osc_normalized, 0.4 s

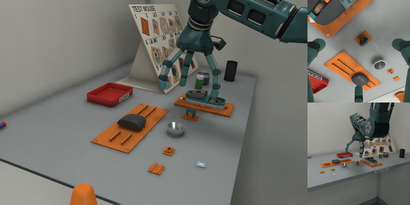R 329 -297 85, 13 13 -98, 29 94 16, 134, tips 0 -75 153, 65 38 153, -65 37 152. Base. Camera 633 317 307, -31 -87 -38, -95 30 8

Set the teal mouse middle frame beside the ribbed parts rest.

[-0.393, -0.125, -0.027, -0.074, 0.104, -0.260, -0.80, 0.000, 0.000, 0.000, 0.000, 0.000, 0.000, 0.000, 0.000, 0.000, 0.000, 0.000, 0.000]
